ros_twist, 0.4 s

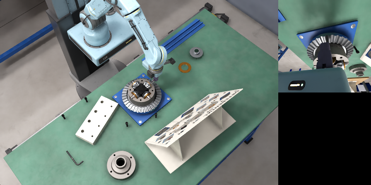R 559 6 94, 0 0 -100, 100 0 0, 0. Base. Camera 1176 -578 1453, -39 30 -87, 66 75 -4

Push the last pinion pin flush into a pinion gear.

twist: {linear: {x: 0.002, y: -0.018, z: 0.001}, angular: {x: 0.00, y: 0.00, z: 0.00}}
gripper: {position: 0.000}
cmd_vel: {linear: {x: 0.000, y: 0.000}, angular: {z: 0.000}}
